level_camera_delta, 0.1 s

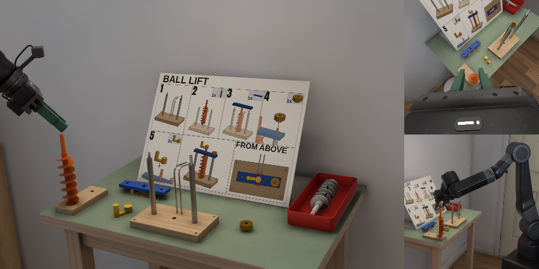R -338 317 1123, 59 78 22, 36 0 -93, 32. Camera 531, -2 31 95, 100 5 0

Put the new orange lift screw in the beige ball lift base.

R501501500500500500500
